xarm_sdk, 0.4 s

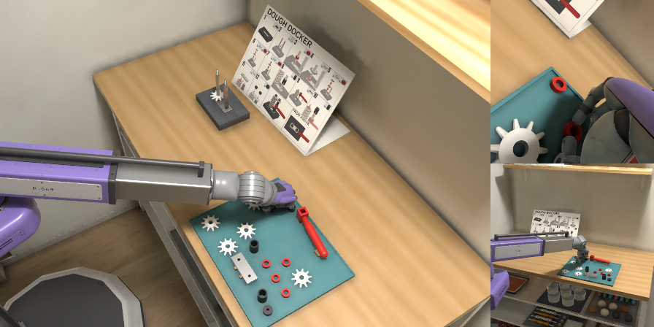R 652 -452 4, 0 0 -100, 99 -10 0, 2, tips 18 31 104, 18 64 104, 7 33 77, -8 29 69, -17 31 61. Base. Camera 29 -940 1172, 45 44 -78, 70 -71 0
arm.set_servo_cartesian([652.3, -451.6, 4.3, -179.8, 0.2, 84.1])
arm.set_gripper_position(18)
arm.move_thumb(18.1, 31.2, 103.8)
arm.move_index(18.1, 63.8, 104.0)
arm.move_middle(6.6, 32.6, 77.1)
arm.move_ring(-7.9, 29.3, 69.4)
arm.move_little(-16.7, 31.1, 61.3)
base.move(0.0, 0.0, 0.0)

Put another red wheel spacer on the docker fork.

arm.set_servo_cartesian([653.3, -451.6, 9.3, -179.8, 0.2, 84.1])
arm.set_gripper_position(0)
arm.move_thumb(17.4, 33.0, 102.6)
arm.move_index(18.1, 60.8, 102.7)
arm.move_middle(6.6, 32.5, 76.0)
arm.move_ring(-8.1, 29.1, 68.5)
arm.move_little(-16.0, 31.5, 61.7)
